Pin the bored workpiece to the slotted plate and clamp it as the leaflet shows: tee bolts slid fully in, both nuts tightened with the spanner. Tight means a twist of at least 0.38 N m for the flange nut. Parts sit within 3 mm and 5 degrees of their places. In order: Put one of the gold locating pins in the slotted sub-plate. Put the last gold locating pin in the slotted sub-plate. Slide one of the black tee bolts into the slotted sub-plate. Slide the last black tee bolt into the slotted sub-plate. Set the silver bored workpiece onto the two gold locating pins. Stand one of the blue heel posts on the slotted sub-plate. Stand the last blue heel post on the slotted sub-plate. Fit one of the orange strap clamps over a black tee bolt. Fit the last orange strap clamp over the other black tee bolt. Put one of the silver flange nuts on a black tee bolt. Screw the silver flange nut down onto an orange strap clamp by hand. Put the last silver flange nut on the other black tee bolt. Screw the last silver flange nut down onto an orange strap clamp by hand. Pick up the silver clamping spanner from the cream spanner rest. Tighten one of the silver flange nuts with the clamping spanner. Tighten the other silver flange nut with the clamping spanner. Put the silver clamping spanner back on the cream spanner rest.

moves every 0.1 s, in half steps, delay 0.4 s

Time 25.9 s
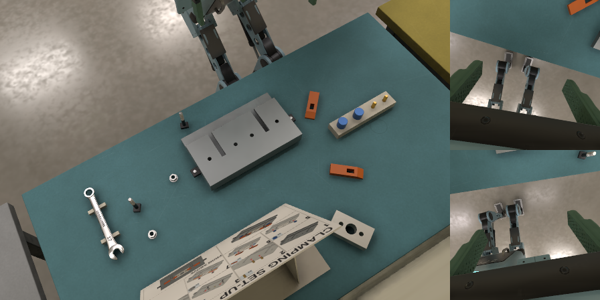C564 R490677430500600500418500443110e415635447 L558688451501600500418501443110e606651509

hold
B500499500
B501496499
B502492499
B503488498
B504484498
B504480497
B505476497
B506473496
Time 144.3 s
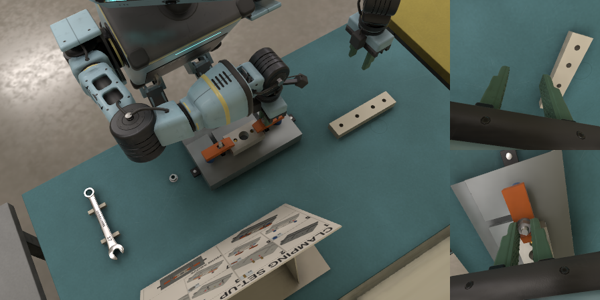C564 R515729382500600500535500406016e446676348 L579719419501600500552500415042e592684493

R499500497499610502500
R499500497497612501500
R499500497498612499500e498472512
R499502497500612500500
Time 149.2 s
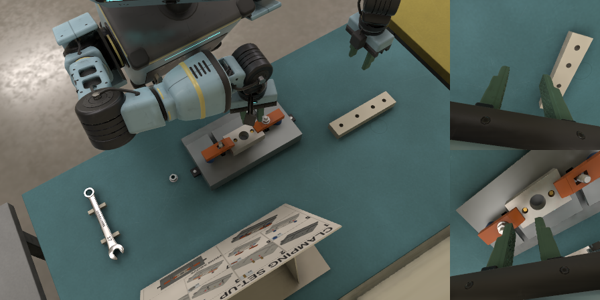C564 R504719376501600499403500476028e435661348 L579719419501600500552500415042e592684493

R412502457499396502500e408536479
R412508457499398502500
R415514458499400502500
R416526461499400502500
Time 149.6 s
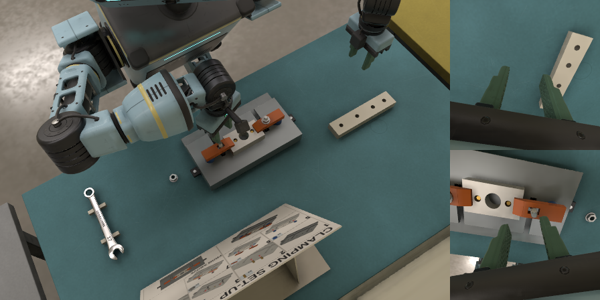C564 R485719367501600500447500415040e415667339 L579719419501600500552500415042e592684493

R418544461499402502500e411550503
R426564464499414502500e414552509
R448584474499438502500e440552508
R471586485500462500500e461546507
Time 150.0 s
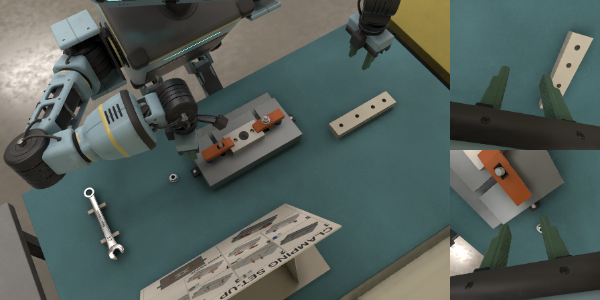C564 R466721357501600500520500402040e395677335 L579719419501600500552500415042e592684493

R489566494500484500500
R496540499
R500516500
R500504500500500500500
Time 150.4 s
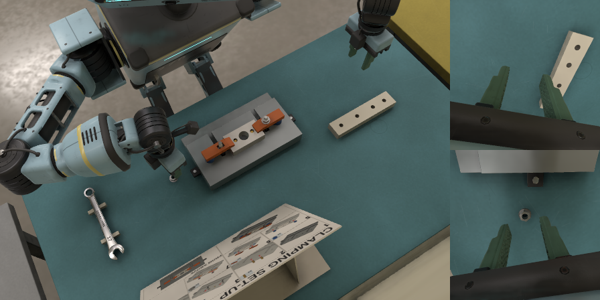C564 R452736351500600500569500428040e378688336 L579719419501600500552500415042e592684493

hold
hold
R500506500500504500500
R502514501500510500500
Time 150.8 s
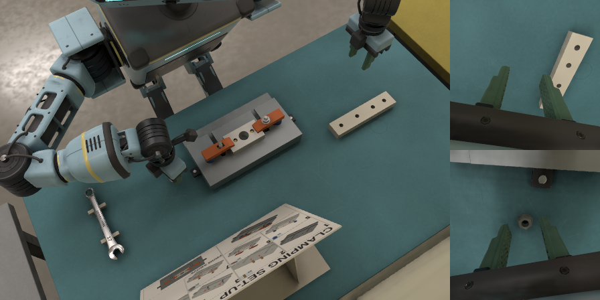C564 R451744350500600500572500430040e375693337 L579719419501600500552500415042e592684493

R502518501500512500500
R500518500500510500500
hold
hold
hold
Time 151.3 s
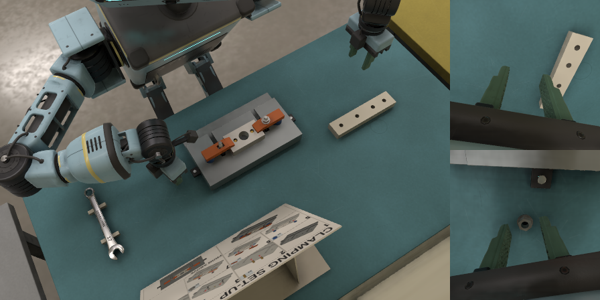C564 R451745350500600500569500428040e376694337 L579719419501600500552500415042e592684493

R500500500500500500472
hold
hold
hold
hold
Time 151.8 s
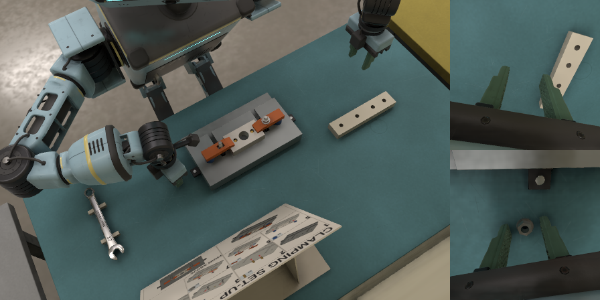C564 R451748350500600500566500425040e376695337 L579719419501600500552500415042e592684493

hold
hold
hold
R500482500
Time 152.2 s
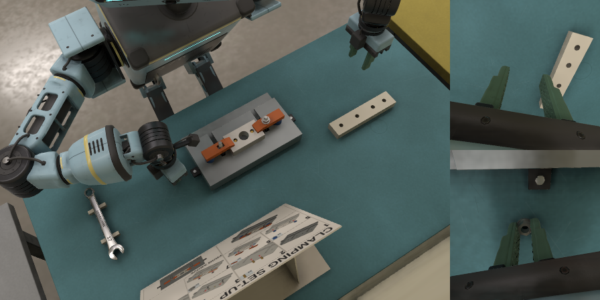C564 R451748350500600500566500425016e375695337 L579719419501600500552500415042e592684493

R502458501500498500500
R508424503500490500500
R515400506500474500500e522450498 Le500500500
R532396512499444502500e545446493
R548408520499416502500e566454490
R557438525500400500500e573476488
